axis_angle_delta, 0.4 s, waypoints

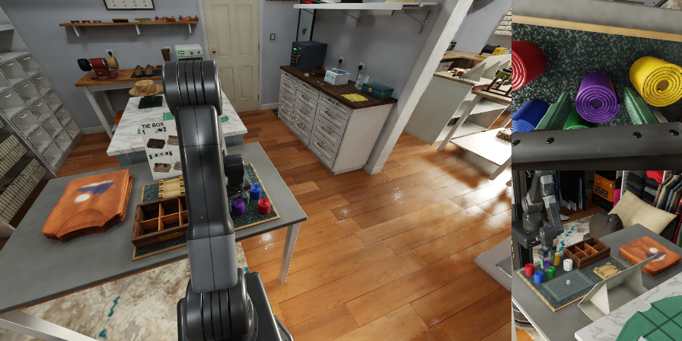R 466 -143 57, 0 0 -100, -18 98 0, 72. Base. Camera -88 -29 728, 72 -25 -65, -33 -94 0

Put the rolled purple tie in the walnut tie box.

position: 0.0 0.0 0.0; rotation: -0.23 -0.97 0.03 0.1; gripper: 3.2
base: 0.0 0.0 0.0
